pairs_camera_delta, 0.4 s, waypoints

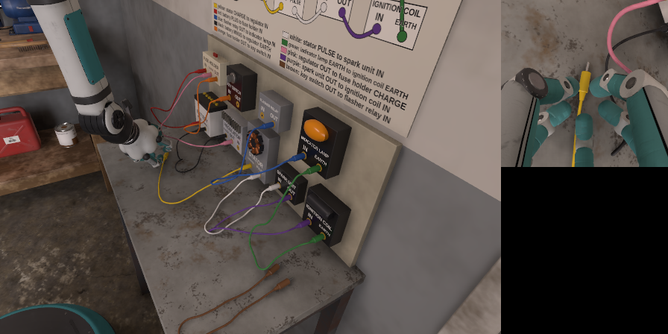R -267 -49 898, 17 21 96, 82 51 -26, 28, tips 0 -22 146, 21 -6 146, 13 18 146, -13 18 146, -21 -6 146. Base. Camera 553, 5 -80 -59

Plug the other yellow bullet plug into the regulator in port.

position x=+12 y=-7 z=+16 rotation rx=+0.5 ry=-13.1 rz=-9.8 grip=+1 thumb thumb_x=+0 thumb_y=+0 thumb_z=+0 index index_x=+0 index_y=+0 index_z=+0 middle middle_x=+0 middle_y=+0 middle_z=+0 ring ring_x=+0 ring_y=+0 ring_z=+0 little little_x=+0 little_y=+0 little_z=+0
